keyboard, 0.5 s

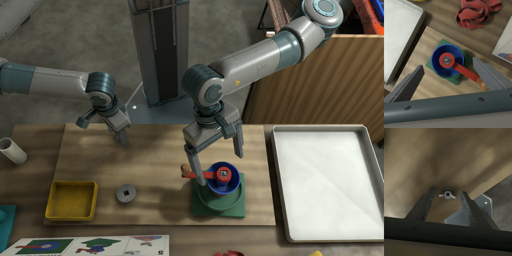R -219 923 487, 0 100 0, -67 0 74, 62. L 90 755 313, 21 93 -29, -80 0 -60, 116. Base. Camera 958, 2 87 49, 100 -2 0

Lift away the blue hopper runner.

R> a1 r38 L> d9 f40 s13
